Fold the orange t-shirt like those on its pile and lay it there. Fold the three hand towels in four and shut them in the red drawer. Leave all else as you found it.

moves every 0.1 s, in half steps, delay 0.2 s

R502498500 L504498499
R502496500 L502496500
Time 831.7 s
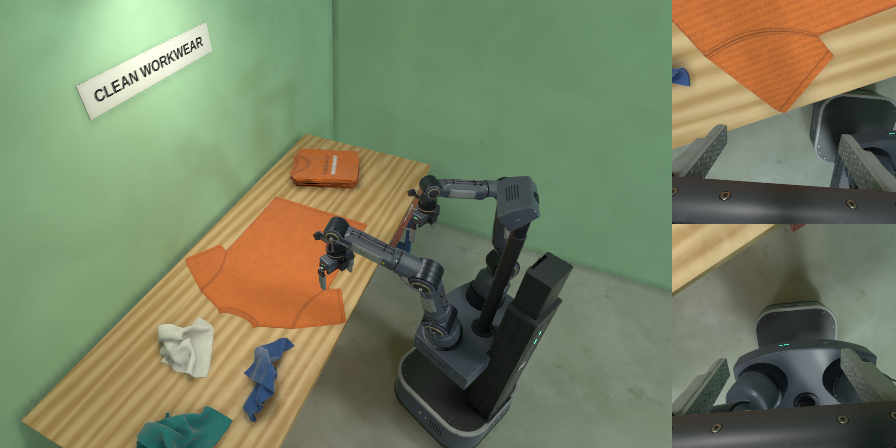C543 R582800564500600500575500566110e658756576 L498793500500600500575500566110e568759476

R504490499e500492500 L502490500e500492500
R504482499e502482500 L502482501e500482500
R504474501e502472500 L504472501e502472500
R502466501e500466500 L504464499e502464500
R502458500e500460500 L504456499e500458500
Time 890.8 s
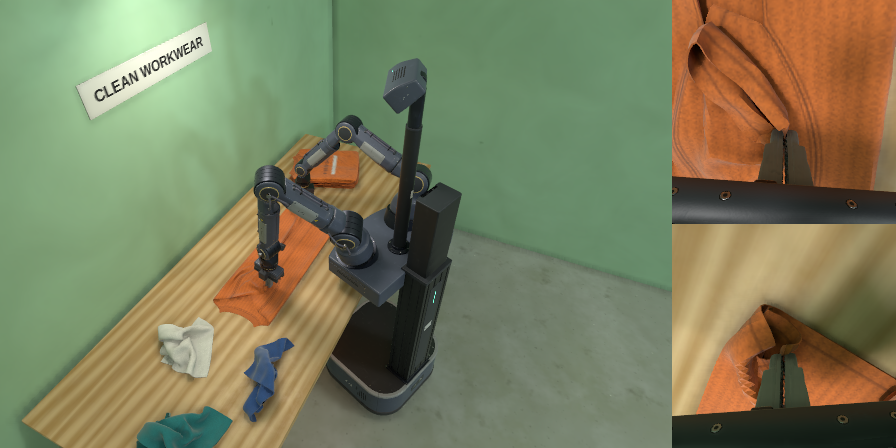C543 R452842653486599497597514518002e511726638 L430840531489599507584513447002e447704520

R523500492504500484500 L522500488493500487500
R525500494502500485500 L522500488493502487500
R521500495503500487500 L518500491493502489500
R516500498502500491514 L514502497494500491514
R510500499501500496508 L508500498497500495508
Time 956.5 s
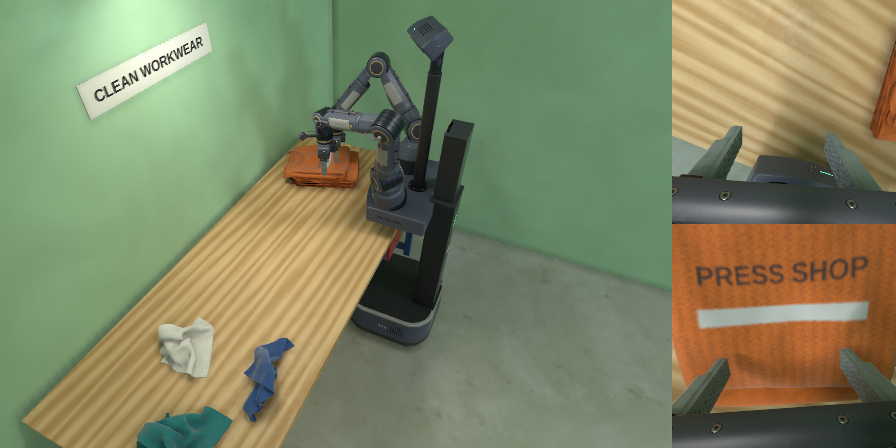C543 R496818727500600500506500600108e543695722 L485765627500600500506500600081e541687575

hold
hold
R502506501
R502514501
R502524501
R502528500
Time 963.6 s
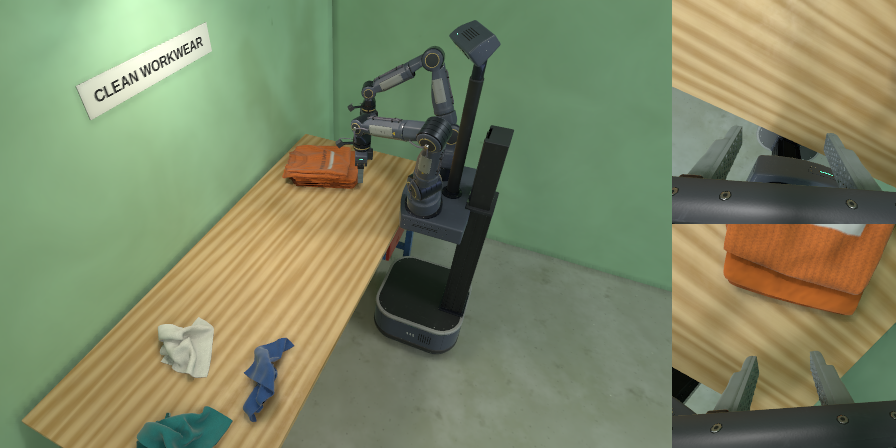C543 R534786726500600500471500596050e600686716 L521765614500600500505500600081e578687563

R504500530505488505500 L525512556493518506500
R503502534508484506500 L527516565491522506489
R504504540510482508500 L530520575489524505500
R502506541510480508500 L528522577489526507496
R502508541510480508500 L526524578489528507500
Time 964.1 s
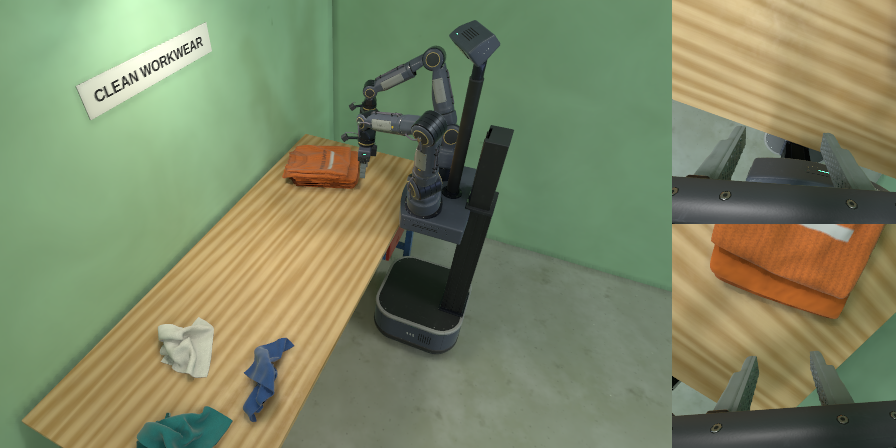C543 R534786733496600505462494592050e601686717 L526768626496600494519506598073e574684569

R501508537511480510500 L526526576489530507497
R501508535511482510500 L523524573491528506500
R500510533510480508500 L520524571491528506497
R500512531512480507500 L518526570489528507500
R501514529512480507500 L515528568489528507496
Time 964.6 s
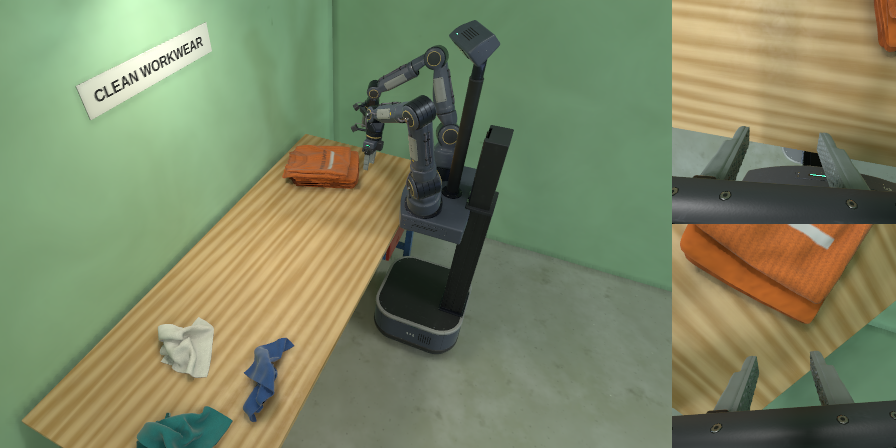C543 R534789743487598512448483583050e604686719 L532775645488598486541517589064e568681588

R500514525510482508500 L513528565489528507500
R497512521510480508500 L510528562489526507497
R497514519510480508500 L510530562489528507500e504512581
R498516517510480508500 L509530558491528506497
R498516515511480510500 L506530554489528507500
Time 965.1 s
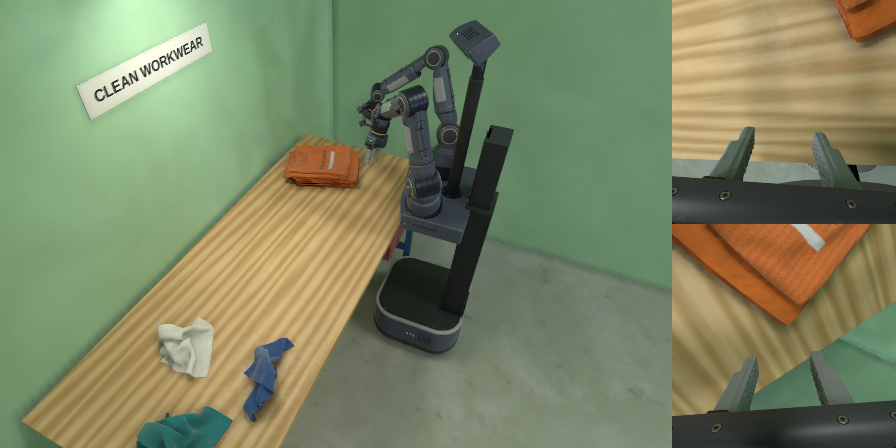C543 R533792750478596518435472571050e605687721 L535782663478596480560529574057e565681610

R497516511513480509500 L503530551489528507497
R496516507512480507500 L500532548489528507500
R495516503510480508500 L499532544489528507500
R495516503509480512500 L496530542492528510500
R494518500508480515500 L494530543493528514500
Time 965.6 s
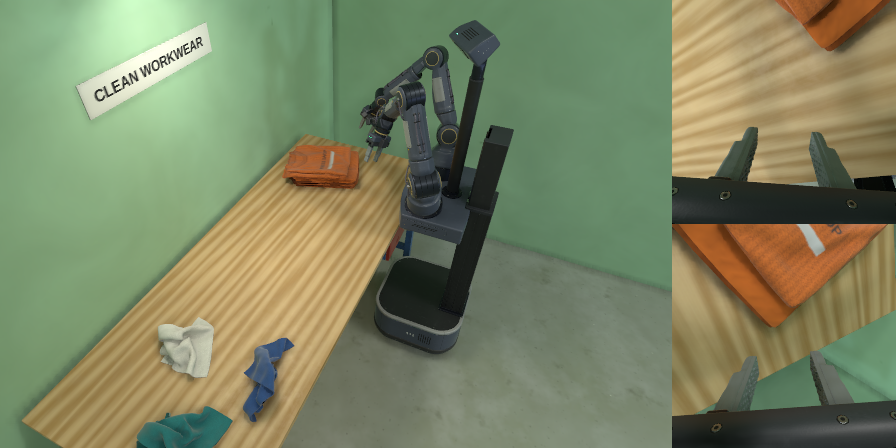C543 R532797753468592523426461555050e604688723 L535791676467592478574540554051e566686629

R493518498508478516500 L494532543496526516500
R492520494506478517500 L493534543496526517500
R494524491506478517500 L489534544496526517500
R493524489506478517500 L486534543496526517500
R491526490506478517500 L483534539496524517500
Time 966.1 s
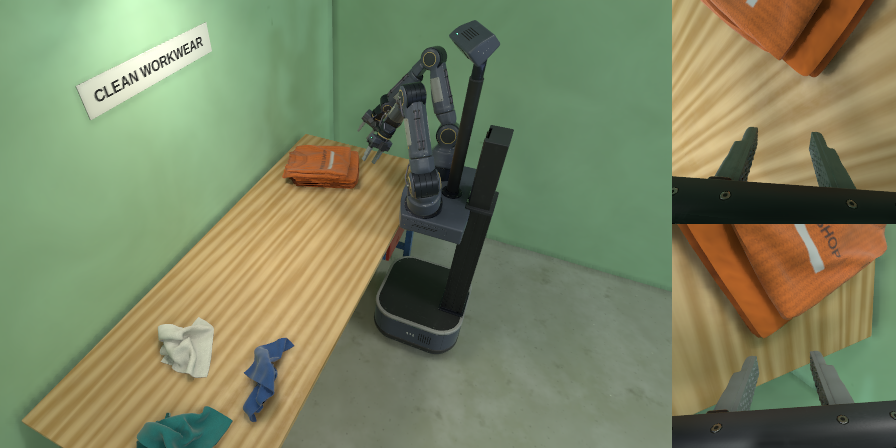C543 R530803754452585521424448538050e603689725 L534799688451585482579552532051e570693643

R491530488506476517500 L481536538496524517500
R490532486506476517500 L476540537496526517500
R492534485506478517500 L474540536496526517500
R490538484506478517500 L471544530496526517500
R486540487506478517500 L467546523496524517500
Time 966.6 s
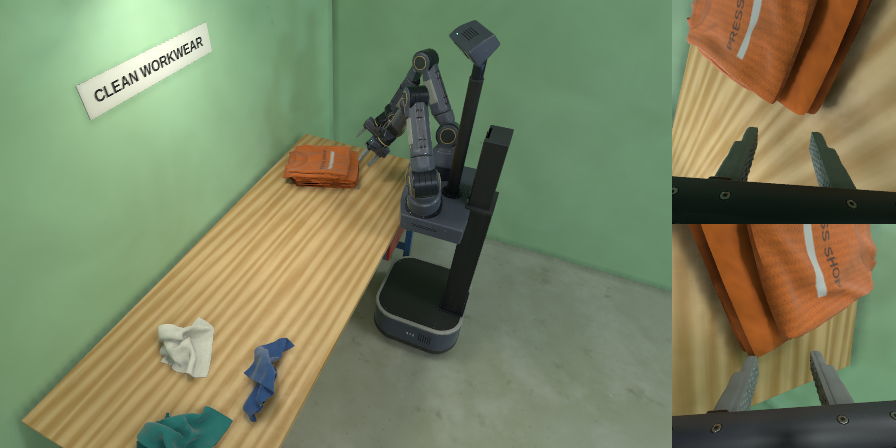C543 R527810751437576514426435519050e594693727 L528809699436576491575565513051e576702656

R477540489504482515500 L463544516498520517500
R467540494502486514500 L461542508500516515500
R466534496501490512500 L465534501501512510500
R471526499502494508500 L473526499501510506500
R484514500 L487512497501506504500
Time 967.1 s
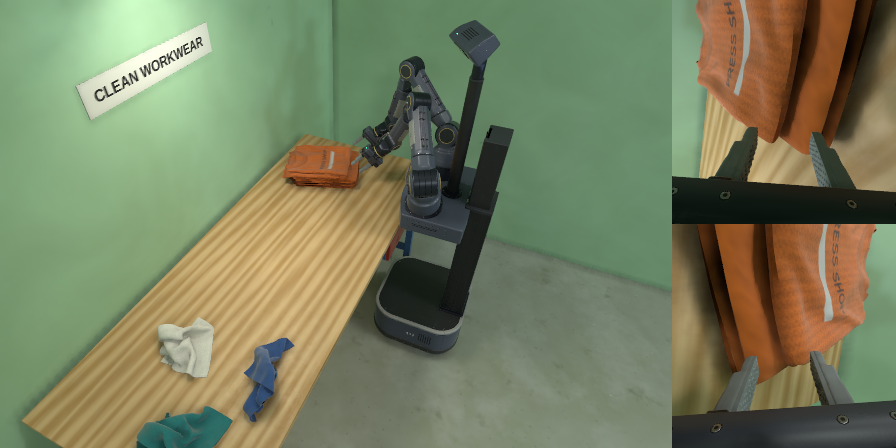C543 R521821749425566505434425505050e581705733 L519821704425566501566575498051e581714667

hold
L501498498
hold
hold
hold
L501498496
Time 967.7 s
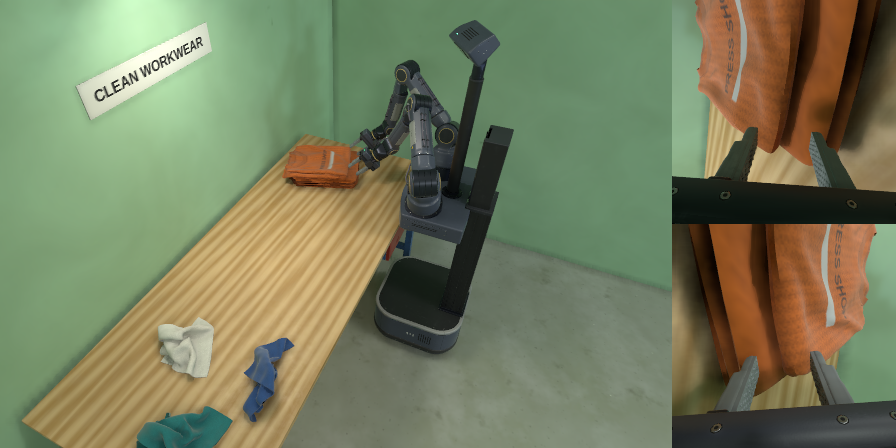C543 R518824749424564504436424504050e577710735 L516824704424564504564576496051e583717669

hold
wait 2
R495500497 L495500497
R489504497 L487504497
R481506497 L479506497
R475506498 L475506500
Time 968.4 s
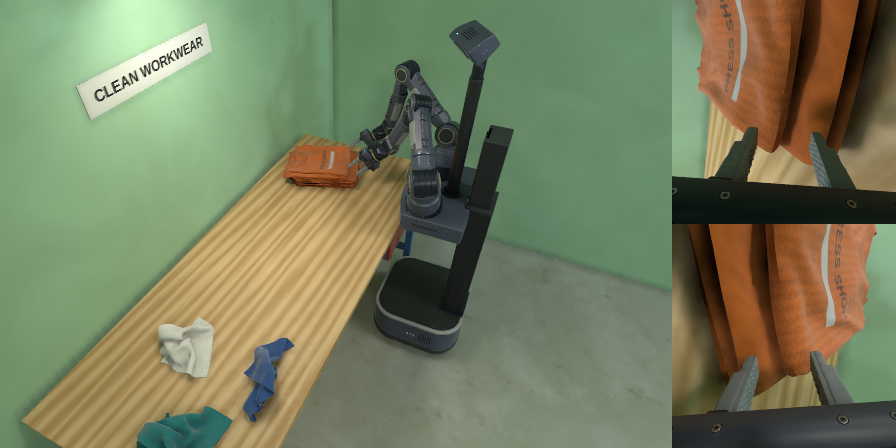C543 R518824749424564504436424504050e577710735 L516824704424564504564576496051e583717669

R469504500 L471504501
R467502498 L469502500
R468500498 L469500500
R470498497 L469498500
R471498499 L471496499
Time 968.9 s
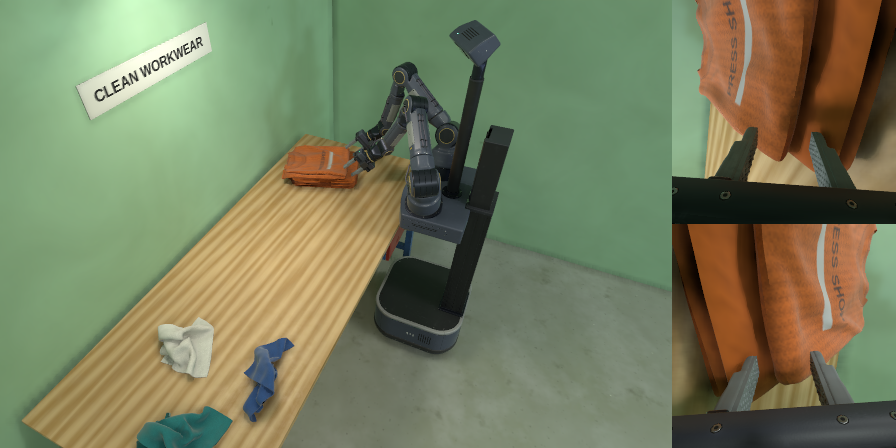C543 R512825750424565504435424504050e574712734 L509825704424565504564576496051e579720671

R471496501 L473496499
R477496500 L479496499
R487498499 L487498499
hold
hold
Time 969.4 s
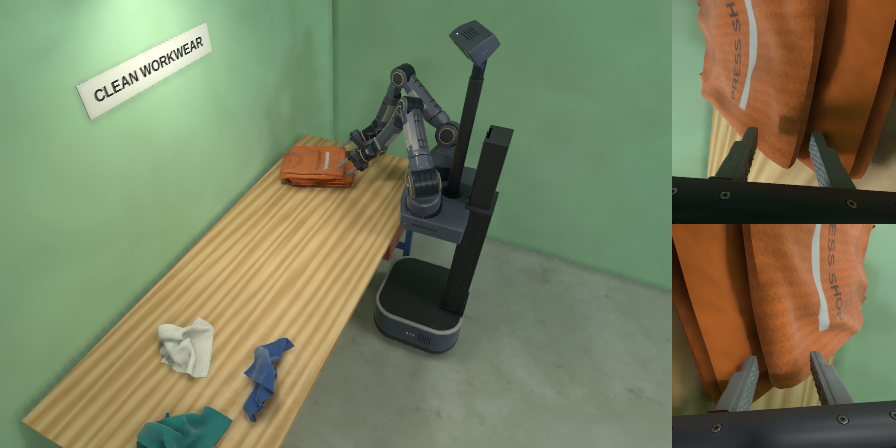C543 R505825750424565504435424504050e572713733 L502825704424565504564576496051e574720670

R500500498
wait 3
R493498498 L493498498
R487498499 L487498497
R483498498 L483496498
R485498500500500502493 L487496499500500500492
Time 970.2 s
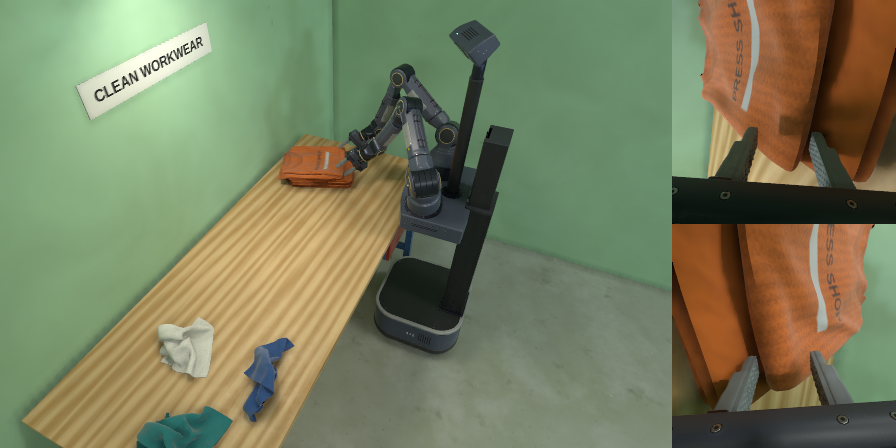C543 R503825750424565504435424504050e572713733 L500825705424564504564576496051e573721670

L496500499
R501502498500500500486 L501504498500500500485
R506504499 L506506499
R506506499500500500493 L508506498502500500480
R506504499 L508504498
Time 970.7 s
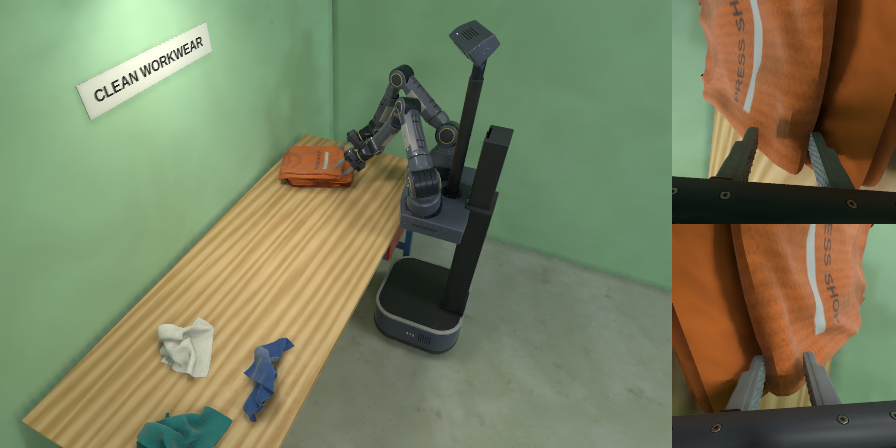C543 R501826750424565504435424504036e571714733 L498825705424565504564576496042e572721670

R507504496500500502492 L505504497500500500492
R507504496 L505506497
R508506498500500500493 L506506499500500500493
R508506498 L508504498
R508506498500500500494 L508504498500500500494
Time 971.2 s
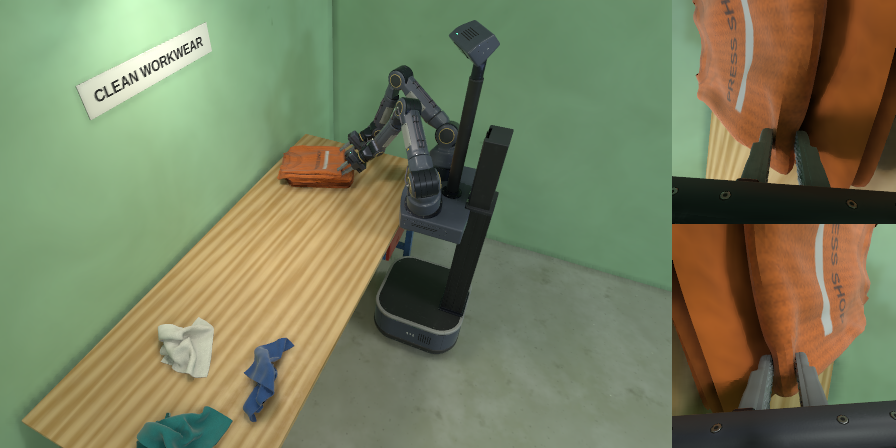C543 R502827750423564504436423504016e570715733 L500827704424565504565576496016e573722671

R505504497 L505506497
R505504497 L505506497
hold
hold
hold
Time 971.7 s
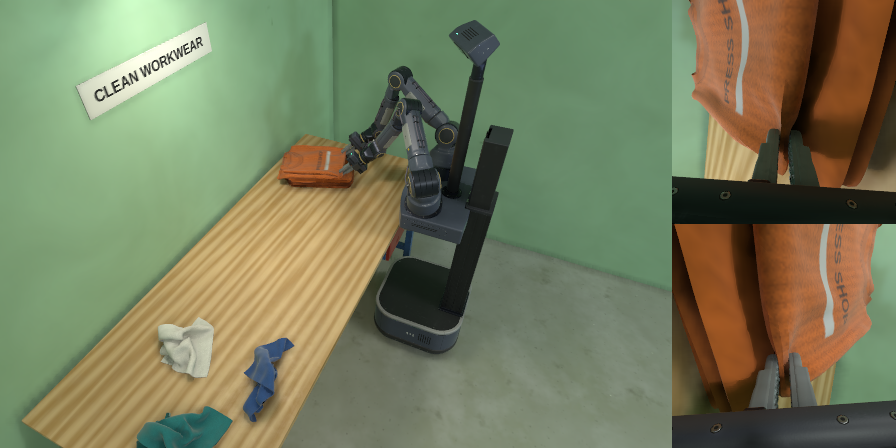C543 R504829750423564504436423504009e570716734 L501828704424565504564576496009e574723672

R501500498500500498495 L501498498500500500495
R501500498500500500495 L501498498500500500495
R501498498500500500495 L501498498500500500495
hold
L501500498
hold
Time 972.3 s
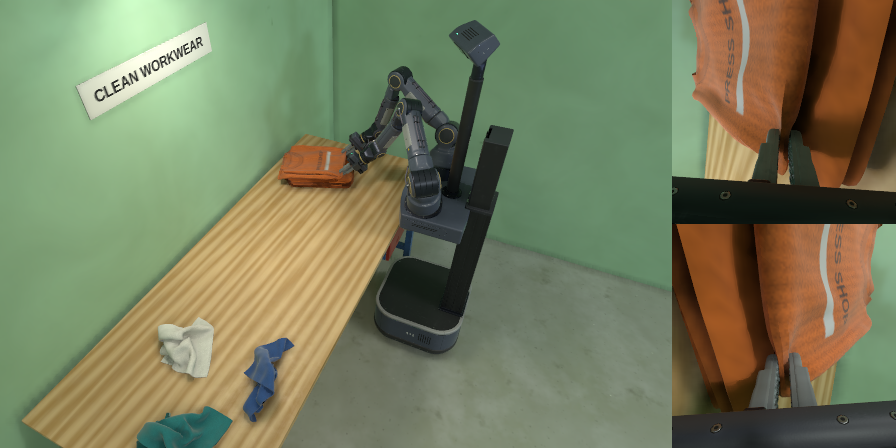C543 R504829750423564504436423504009e570717734 L501828704424564504564576496006e574723672

hold
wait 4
R504492499 L503494497
R506484499 L505486497
R509476496 L509478496
R511472495 L511472495
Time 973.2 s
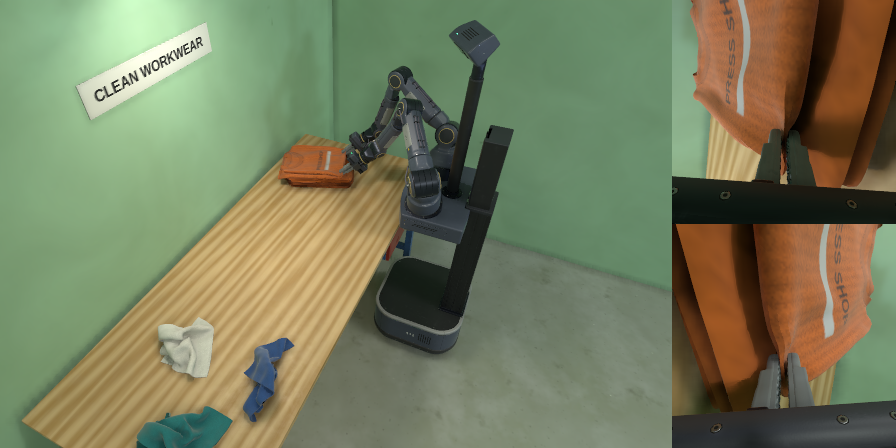C543 R504828750423564504436423504007e570716734 L501828705423564504564577496006e574723672

R515468496 L515468496
R520470499 L520470499
R527472499 L527474501
R531478500 L531482500
R533492502 L535494499
